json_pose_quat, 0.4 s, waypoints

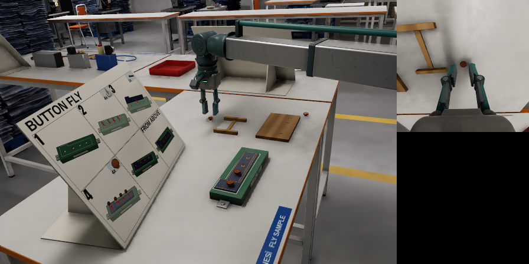R 988 25 40, 0 0 -100, 95 31 0, 27. Base. Camera 262 778 468, 65 -62 -44, -71 -70 -8
{"arm": {"position": [0.988, 0.025, 0.040], "rotation": [0.001, -0.586, -0.810, -0.001], "gripper": 0.027}, "base": [0.000, 0.000, 0.000]}

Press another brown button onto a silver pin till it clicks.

{"arm": {"position": [0.988, 0.025, 0.021], "rotation": [0.001, -0.586, -0.810, 0.000]}}
